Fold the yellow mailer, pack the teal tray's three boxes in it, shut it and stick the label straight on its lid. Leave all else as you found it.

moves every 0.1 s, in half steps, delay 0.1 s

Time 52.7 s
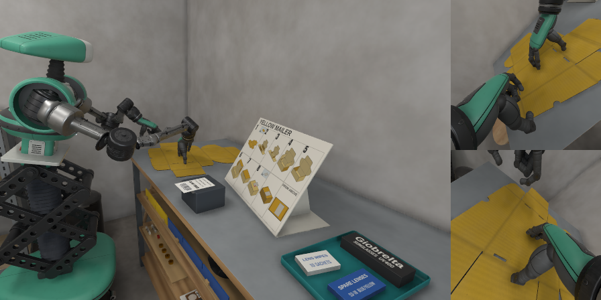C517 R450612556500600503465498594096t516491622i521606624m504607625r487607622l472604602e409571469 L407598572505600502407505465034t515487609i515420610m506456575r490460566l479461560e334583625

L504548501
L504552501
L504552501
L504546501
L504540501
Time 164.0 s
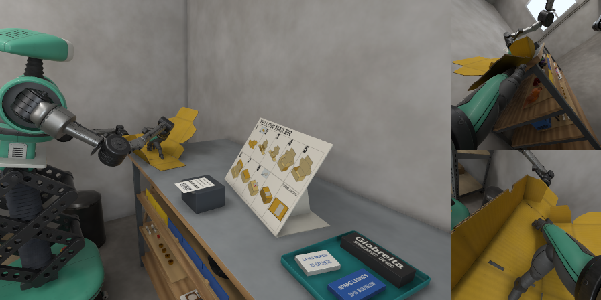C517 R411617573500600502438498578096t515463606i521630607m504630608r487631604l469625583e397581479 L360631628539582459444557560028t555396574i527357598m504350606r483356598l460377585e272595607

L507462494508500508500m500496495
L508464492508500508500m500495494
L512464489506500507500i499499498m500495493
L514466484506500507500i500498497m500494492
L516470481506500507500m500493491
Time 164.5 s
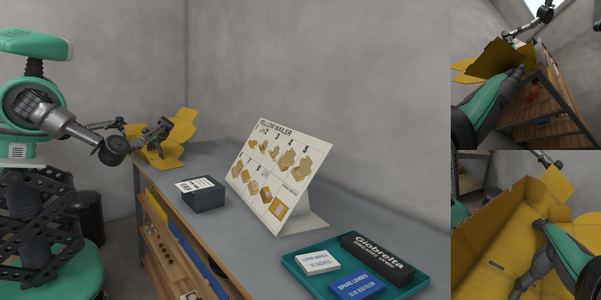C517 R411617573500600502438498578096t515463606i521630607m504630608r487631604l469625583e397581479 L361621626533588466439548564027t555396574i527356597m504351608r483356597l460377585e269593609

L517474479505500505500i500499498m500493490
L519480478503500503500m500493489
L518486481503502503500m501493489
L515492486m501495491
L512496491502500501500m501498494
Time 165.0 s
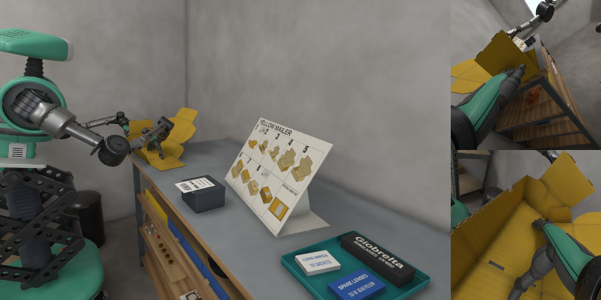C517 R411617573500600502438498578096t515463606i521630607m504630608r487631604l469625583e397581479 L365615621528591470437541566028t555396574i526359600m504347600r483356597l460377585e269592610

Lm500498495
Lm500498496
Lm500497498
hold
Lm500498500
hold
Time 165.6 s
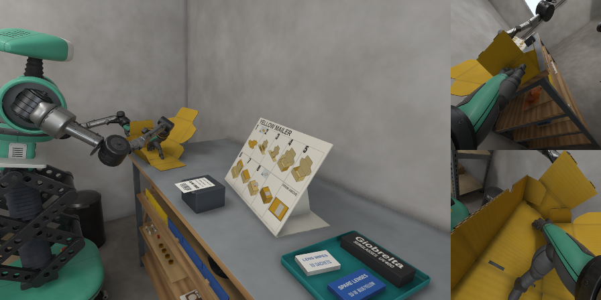C517 R411617573500600502438498578096t515463606i521630607m504630608r487631604l469625583e397581479 L365615620528591471437541566029t555396574i526359600m505346598r483356597l460377585e269592610

Lm500499500
hold
Lm499499500
hold
L502504501m499499500
L494508508498500501500m499500500
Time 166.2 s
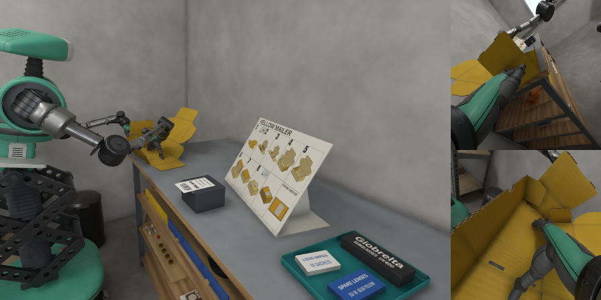C517 R411617573500600502438498578096t515463606i521630607m504630608r487631604l469625583e397581479 L365614620528591471437541566029t555396574i526359600m505345600r483356597l460377585e269592610

L484514517m499500501
L470526520498498499500m500501502
L456536515498498499500
L440538499498496499500m501500500
L426530484498494499500m501500500
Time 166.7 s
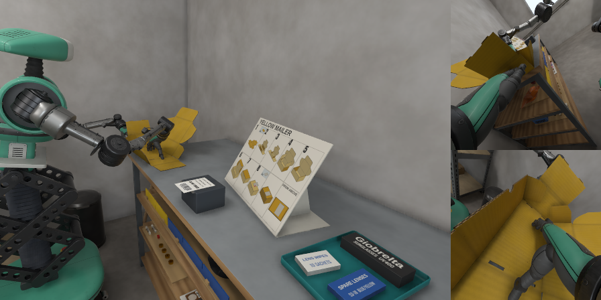C517 R411617573500600502438498578096t515463606i521630607m504630608r487631604l469625583e397581479 L359619622530590469437543565029t555396574i526359600m503346601r483356597l460377585e265593609

L417518468498492501500m501499499
Rt500506505 L417504458501494502500e401486460
L416492454503494505500m500499498
L422482454504494507500
L448464458507492511500
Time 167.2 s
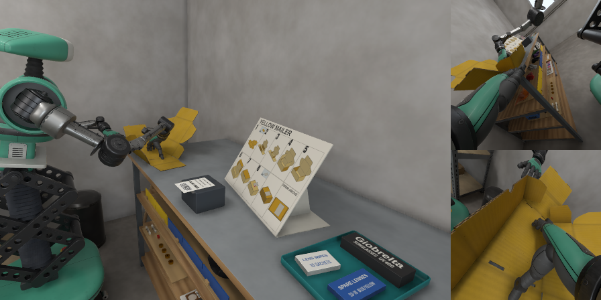C517 R411617573500600502438498578096t515463606i521630607m504630608r487631604l469625583e397581479 L336621613532591472432542561029t555396574i526359600m505346602r483356597l460377585e241591598

L478446462510490514500m500499498
L510430460511490518500m500499498
L530424455511492520500
L539420453513492517500
L541422452513490517500
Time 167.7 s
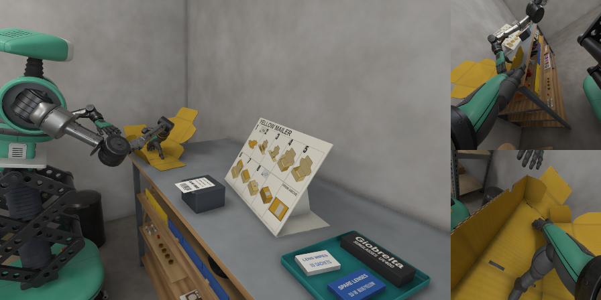C517 R411617573500600502438498578096t515463606i521630607m504630608r487631604l469625583e397581479 L334605602520597484423526558027t555396574i526359600m505349606r483356597l460377585e232584596

L549432450510484516500
L553446451508478516500
L552460460505478513500
L546470470503480510500
L541476475502482508500e555464546
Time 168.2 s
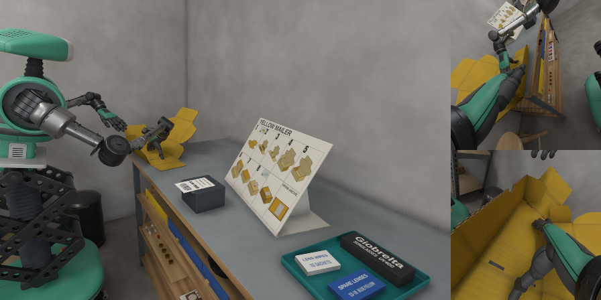C517 R411617573500600502438498578096t515463606i521630607m504630608r487631604l469625583e397581479 L345591590508600495412509547027t555396574i526359600m505349606r483356597l460377585e241570616

L545476476503480510500e582518528
L556476475503476512500
L559478474505474511500
L555488480505472511500
L549496483504468507500
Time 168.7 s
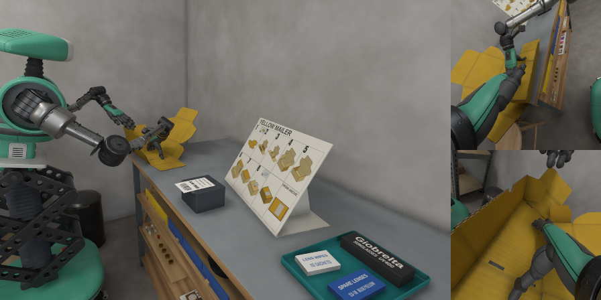C517 R411617573500600502438498578096t515463606i521630607m504630608r487631604l469625583e397581479 L357585583498600500404498528027t555396574i526359600m505349606r483356597l460377585e264572624

L544500486501466504500e570510498
Rt501506505 L542500487501466502500
L541500489500466500500
L539500492500466500500
L536502495501466502500
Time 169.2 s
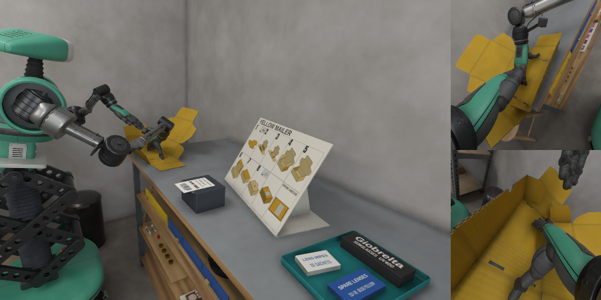C517 R411617573500600502438498578096t515463606i521630607m504630608r487631604l469625583e397581479 L368584580495600499400495497027t555396574i526359600m505349606r483356597l460377585e284576623

L534502497501466502500
L531500498501466502500
L527502501501468502500
L523502502501472502500e531496492
L519502503500478500500e521486501
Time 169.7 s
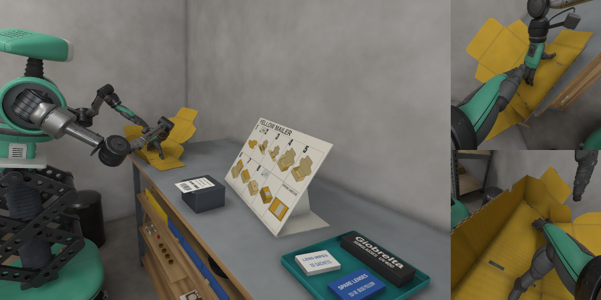C517 R411617573500600502438498578096t515463606i521630607m504630608r487631604l469625583e397581480 L375584579493600498406493467027t555396574i526359600m505349606r483356597l460377585e297577620

L514502505500484500500e514482505
L509504504500490500500
hold
L502502501500498500500
Rt500506504
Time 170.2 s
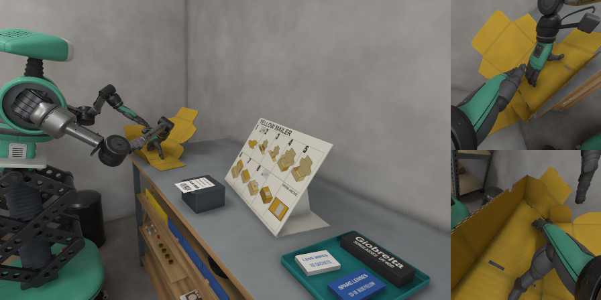C517 R411617573500600502438498578096t515463606i521630607m504630608r487631604l469625583e397581480 L377585579494600497410493457027t555396574i526358600m505349606r483356597l460377585e300575620

hold
Lt502501500i500498498
Lt516514508i499505505m500501500r500501501l500500501
Lt523542527i497518516m500514511r501508509l502502503
Lt506571542i496526520m499527516r503521518l505507509
Rt500505504 Lt466589543i496526517m499538515r504528519l509514514
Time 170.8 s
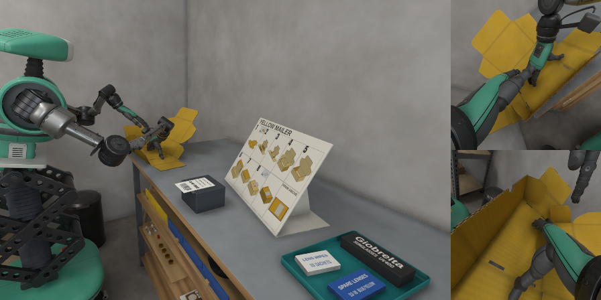C517 R411617573500600502438498578096t515464606i521630607m504631608r487631604l469625583e397581479 L377585579494600497410493457042t576420590i524369610m504358614r483360603l461378587e300575620

Lt444577525i498520510m500527508r503523513l510515513
Lm500515503r502518507
Rt500504504 Lt477523497i500505502m500506500r501510504l503505504
Lt490509498m500503500
Lt492504499
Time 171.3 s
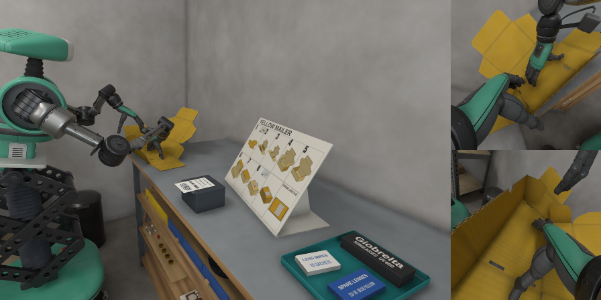C517 R411617573500600502438498578096t515464606i521630607m504631608r487631604l469625583e397581479 L377585579494600497410493457096t523509624i521393624m504392625r487391621l471394601e300575620

hold
Lt497500500
Lt500499500i500502501m500501500l500501500
L504504501t500494501i500511501m500507500r500506500l501505503
Rm501488506 L504508499500496500500t500489501i500516501m500512500r500512500l501508505
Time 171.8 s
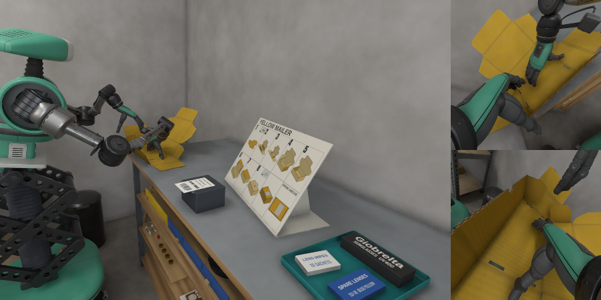C517 R411617573500600502438498578096t515463606i521630607m504630608r487631604l469625583e397581479 L377585579494600497410493457096t515512623i521394624m504393625r487393622l472396602e300575620

L505514497499492498500t500485501i500513500m500512500r500511500
L505518495501490498500t500493500i500504500m500511500r500511500l500507503
L504526493503486495500t500494500i500502500m500505500r500504500l500506503e501506496
L506534492503484495500t500496500i500503500m500501500r500504500
L507542494503484495500t500489500i500506500m500501500
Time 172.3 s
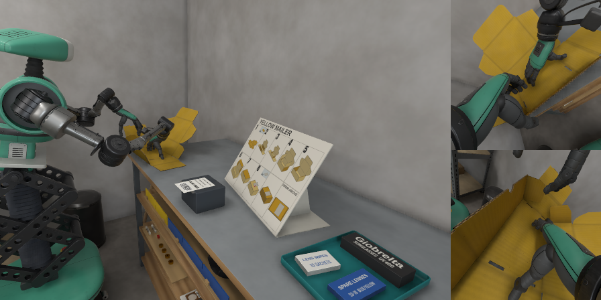C517 R411617573500600502438498578096t515463606i521630607m504630608r487631604l469625583e397581479 L378589578497600498414497449072t515497624i521410625m504410625r487408622l472407608e301576619

L507548494503484497500t500499500i499500500
Rm500488507 L505550495501488498500i500498500
L505546497501492498500m500501500
Rt501505504 L504536501500496500500
L502528501
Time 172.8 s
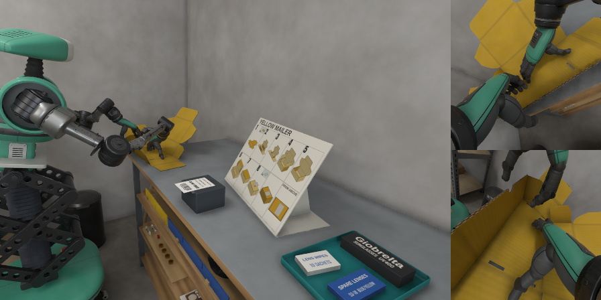C517 R411617573500600502438498578096t515463606i521630607m504630608r487631604l469625583e397581480 L379600576500600500420500440069t515495624i521411625m504410625r487410622l472409609e300581616

L503518503500498500500
hold
hold
Lt500499500i500501500l500501500
L505502503t500494500i500506500m500505500r500505500l500506501
L507502504l500506501
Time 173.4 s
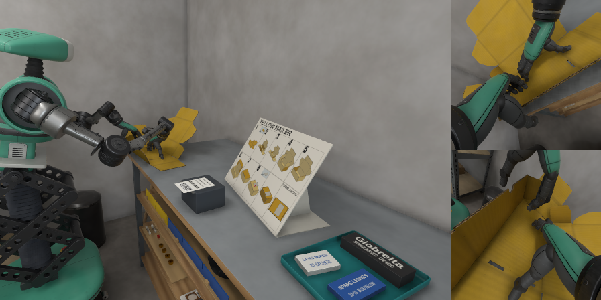C517 R411617573500600502438498578096t515463605i521630607m504630608r487631604l469625583e397581480 L379603576500600500421500439069t515495624i521411625m504411625r487410622l473409609e298582616

Rt500505504 L510500506t500495500i500506500m500505500l500506500
L508500506t500495500i500505500m500505500r500505500l500504500
L508502506i500505500m500505500r500505500l500504500
L508502506t500496500i500505500m500505500r500505500l500505500
L508502506t500496500i500505500m500505500r500505500
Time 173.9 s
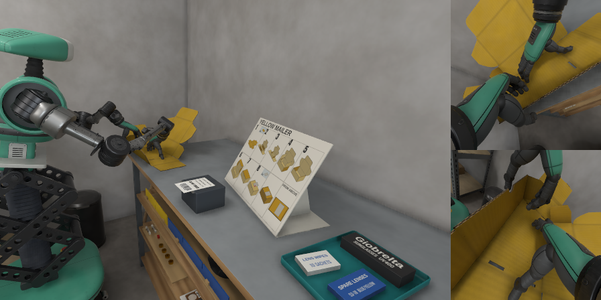C517 R411617573500600502438498578096t515463605i521630607m504630608r487631604l469625583e397581480 L380603577500600500421500439053t515487624i521420625m504419625r487418622l472418609e299582616

L507500504t500496500i500505500m500505500r500505500l500504500
L505500505t500496500i500505500m500505500r500505500l500504500
Lt500496500i500505500m500505500r500505500l500504500
Lt500496500i500505500m500505500r500506500l500504500
L502502501t500496500i500505500m500505500r500506500l500505500
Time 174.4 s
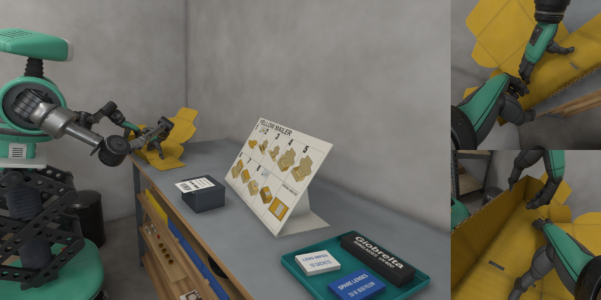C517 R411617573500600502438498578096t515463605i521630607m504630608r487631604l469625583e397581479 L381603578500600500421500439039t515481624i521428625m504426625r487425622l472425609e299581616

Rt501505504 Lt500496500i500505500m500505500r500506500l500505500
Lt500496500i500505500m500505500r500506500l500505500
Lt499496500i500505500m500505500r500506500l500505500
Lt499496500i500505500m500505500r500506500l500505500
L502502501t500495500i500505500m500505500r500506500l500505500
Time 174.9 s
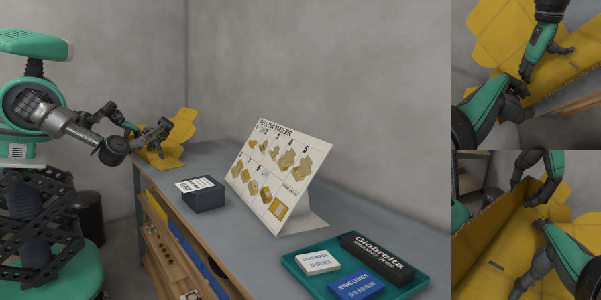C517 R411617573500600502438498578096t515463605i521630607m504630608r487631604l469625583e397581479 L381603578500600500421500439026t515476624i521436625m504434625r487435622l472433609e299581616

Lt500495500i500505500m500505500r500506500l500506500
Lt500498500i500505500m500505500r500506500l500506500
Lt500501500i500505500m500505500r500506500l500506500
Rm501488508 Li500505500m500505500r500506500l501506500
Li500505500m500505500r500505499l501506500
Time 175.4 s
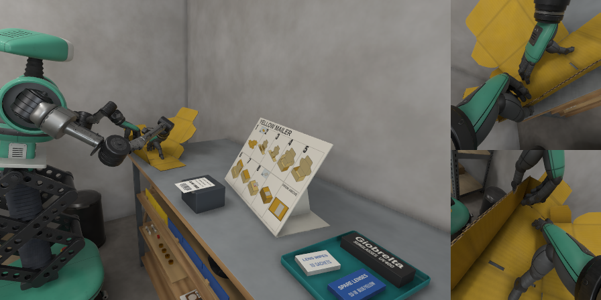C517 R411617573500600502438498578096t515463605i521630607m504630608r487631604l469625583e397581479 L381603578500600500421500439015t515472625i521443626m504442625r487444622l472441609e299582616

L502504501i500505500m500505500
L502506501t500494499i500502499m500501499
L502510501t501481495i499508496m500503498
L502510501t500493500i500501500m500502500
Rm500488506 L503510503t501492498i500503499m500502499r500504500l500504500
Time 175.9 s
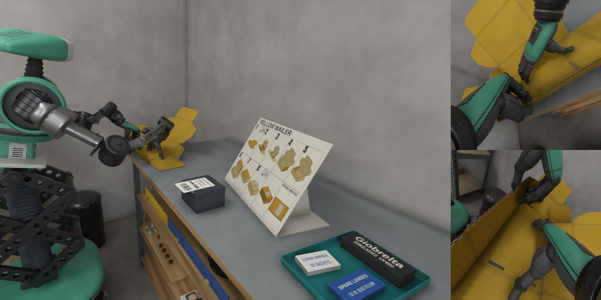C517 R411617573499600503438497578096t515463606i521630607m504630609r487631604l469625583e397581479 L381604578500600500421500439004t515468624i521451624m504447624r487449621l473447609e299582616

L503512503t502482493i499511495m500504498
Lt504468484i498519489m501508495
Lt504468483i498519490r501505498
Rm501489506 Lt505467484i498520490m500508497r502506497
L502508501
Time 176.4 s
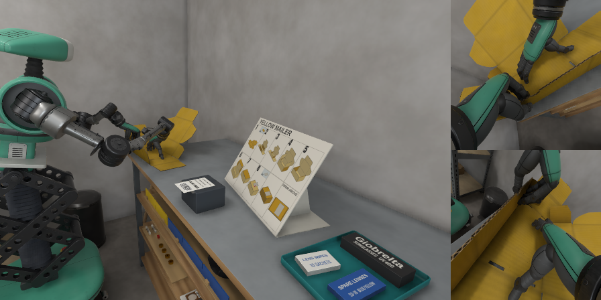C517 R411617573499600503438498578096t515463606i521630607m504630608r487631604l469625583e397581479 L381605578500600500420500439000t515464623i521451624m505451623r487451622l473451609e298582616

hold
L501510502r501505498
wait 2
Rm501489506
L503510503
L505510503
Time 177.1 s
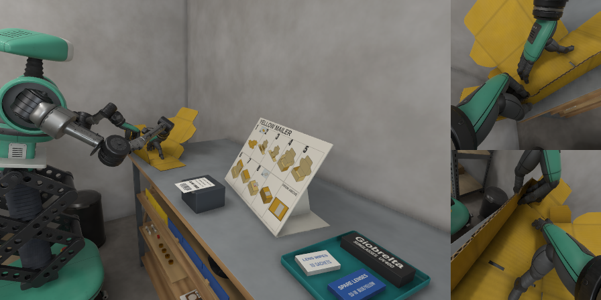C517 R411617573500600503438498578096t515463606i521630607m504630608r487631604l469625583e397581479 L381605578501600500420500440000t515464623i521452624m503451624r488452622l473451609e298582616

L505510505
L505510505
L505510505
L505508505
Lt504467483m502505497
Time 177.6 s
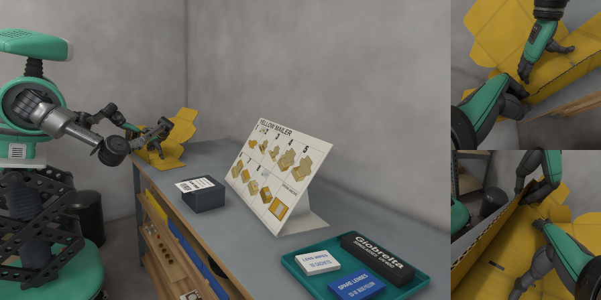C517 R411617573500600503438498578096t515463606i521630607m504630608r487631604l469625583e397581480 L382605578500600500420500440000t515464623i521452624m503452624r488452622l473451609e298582616

Rm501489506 L505510505
hold
Rt501504503m501489505
hold
hold
R503516495
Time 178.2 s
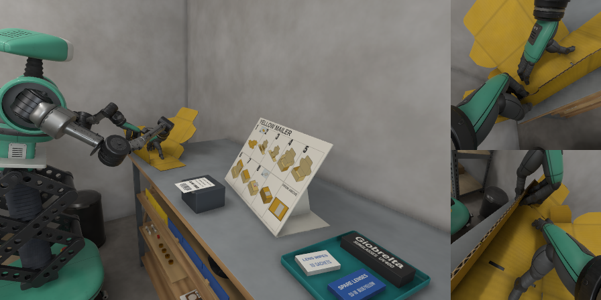C517 R411617573500600502438498578096t515463605i521630607m504630607r487631604l469625583e397581480 L382605579500600500420500440000t515464623i521452624m505451624r488452622l473451609e299582616

R504502493
R511484487496500499500
R519468478498500501500m501490505 Li498520489m500505498r500505497
R533462460503500503500t500498499m500499501 L500508500
R547468442505502505500t500497498m499508497
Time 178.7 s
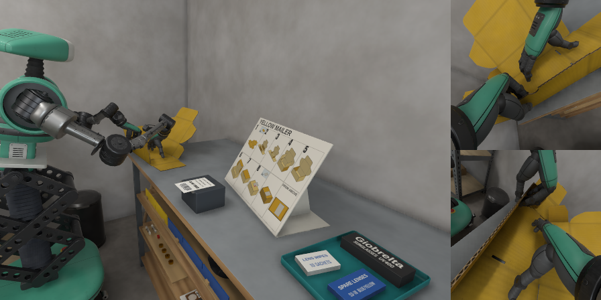C517 R414612569499600501438499578096t516467608i521630607m505620613r487631604l469625583e399579478 L382605579500600500420500440000t515464623i521452624m505451624r487452621l473451609e299582616

R554482428505502505500m499510496
R551488427505502505500m499507496
R547492426506500507500
R546496424506502507500m500501499
R544500422508502508500
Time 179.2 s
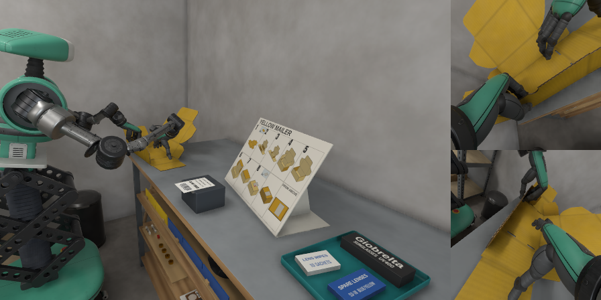C517 R426607551495600508439491579096t515464606i521630607m504630608r487631604l469625583e400578465 L382605579500600500420500440000t515464623i520452624m505451624r487452621l473451609e299582616

R541502421510502508500
R541502421511502510500
R544502422511504510500e497490457
R540502432508504508500
R535500443508502506500
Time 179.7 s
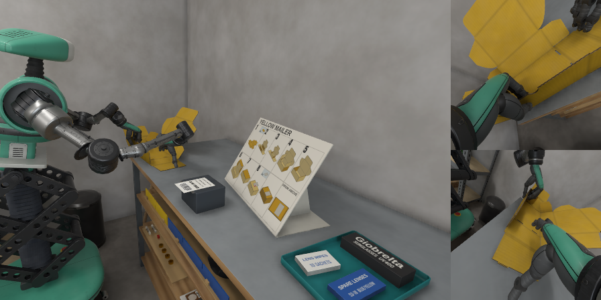C517 R437607531487598518443478579096t515464606i521630607m504630608r487631604l469625583e399577453 L382605579500600500420500440000t515464623i520452624m505451624r487452621l473451609e299582616

R524502459505500505500
R517502469503502503500
R508504483501500502500
R505502495
R502500501500500500500
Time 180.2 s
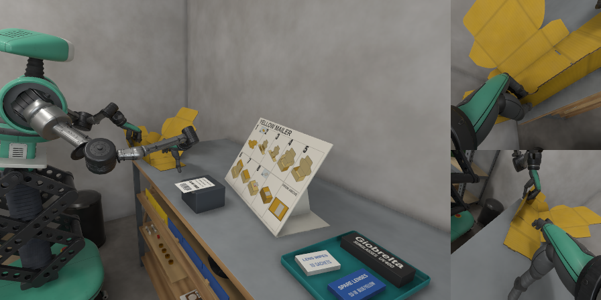C517 R442607523484596522444473578096t515464606i521630607m504630608r487631604l469625583e399576449 L382605579500600500420500440000t515464623i520452624m505451624r487452621l473451609e299582616

Lt505468484i498521488m500504498r502506497
hold
Rt516509506i501502499m500502500
Rt548539510i503506496m500506500r499503500
Rt565573497i505508494m500516498r498508498l497499501
Rt549598475i505509493m501520493r496509497l494499502
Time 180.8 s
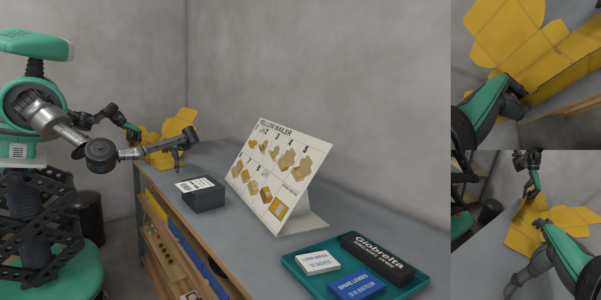C517 R442607523485596522444473579096t535475613i522633606m504633608r487632604l469625583e399576449 L382605579500600500420500439000t515464623i521452624m505451624r488452621l473451609e299582616

Rt503600460m501512496r496507496l492498501
Rt478570468i501504496l494499501
Rt472537483i500502498m500500501r499503498
Rt487512494i500502498m500501500
R500502500t491505499m500502499r500502498l499500500
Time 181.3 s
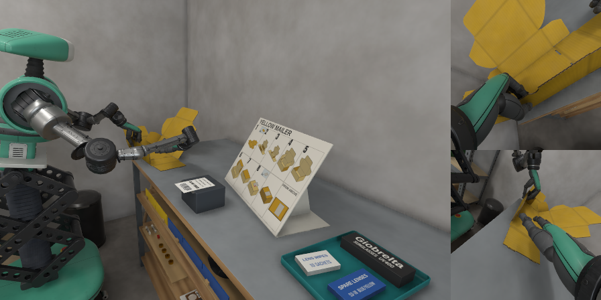C517 R442607523485596522444474579033t565599575i526642598m505651604r483642599l461624585e399576449 L382605579500600500420500439000t515464623i521452624m505451624r488452621l473451609e299582616

R497504497501500502500m500502498l500499500
R492506492t495501501m500501499r500501499
R488510485502500501500
R482514480502502501500t499500500
R477518475505502503500
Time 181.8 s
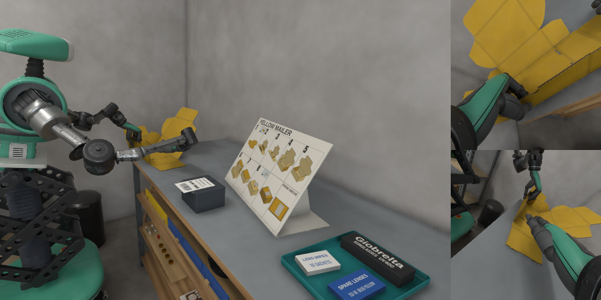C517 R441608522484596522444473578030t555604574i527644597m505653602r482645597l460622585e398576447 L382605579500600500420500439000t515464623i521452624m505451624r488452621l473451609e299582616

R470520473505500505500
R468522473505500505500
R468520473505502505500
R467520476505502505500 Lt505468484i497522488m500503499
R467518476505502505500
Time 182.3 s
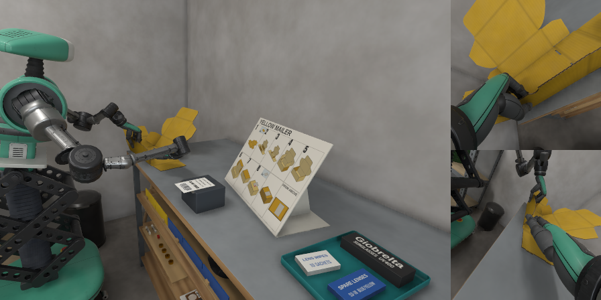C517 R433613514481594527446467578030t555604574i527644597m505653602r482645598l460622585e391579437 L382605579500600500420500439000t515464623i521452624m505451624r488452621l473451609e299582616

R465518478505502505500e475496459
R463516479505500505500
R460516481505500503500
R461514483 L500506500
R459512492501500502500
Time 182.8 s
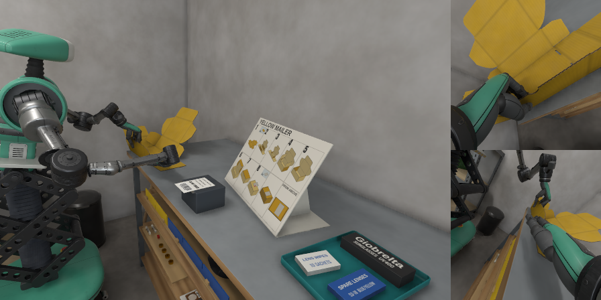C517 R424617509479593531448462577030t555604574i527644597m505653602r482645598l460622585e384578426 L382605579500600500420500439000t515464623i521452625m505451624r488452621l473451609e299582616

R460510504
R464508522501500502500 L500508500
R471506532
R487508538
R504508538
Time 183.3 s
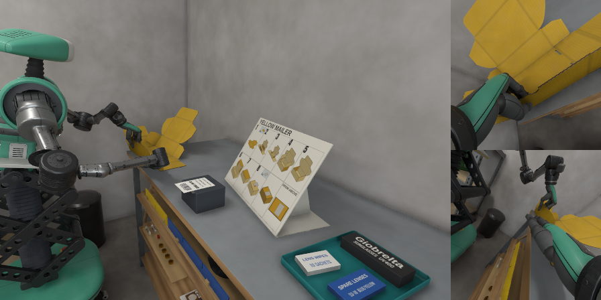C517 R414620511478592532449461577030t555604574i527644597m505653602r482645598l460622585e380579422 L382605579500600500420500439000t515464623i521452625m505451624r488452621l473451609e299582616

R520506536
R527500534
R530498536
R527498539
R521498542
